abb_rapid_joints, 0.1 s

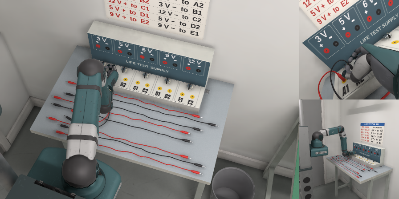R joints -18 72 100 -72 82, 667 237 81, 55 81 -22, 83 -56 0, 6, tips 19 31 107, 19 60 108, 7 44 65. Torso joints 706. Base. Camera -316 -374 1517, 52 20 -83, 36 -93 0
MoveAbsJ [-18.2,71.8,100.4,-72.0,82.3], vmax, fine, tool0;
g_MoveTo 5.8;
Set_thumb [18.8,31.3,106.6];
Set_index [19.1,59.6,107.9];
Set_middle [6.7,44.4,64.9];
Set_torso [705.9];
Set_base [0.0,0.0,0.0];

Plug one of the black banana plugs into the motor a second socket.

MoveAbsJ [-18.2,72.1,99.9,-71.9,82.3], vmax, fine, tool0;
g_MoveTo 0.5;
Set_thumb [17.9,35.4,106.7];
Set_index [18.5,55.5,107.8];
Set_middle [6.6,43.5,74.4];
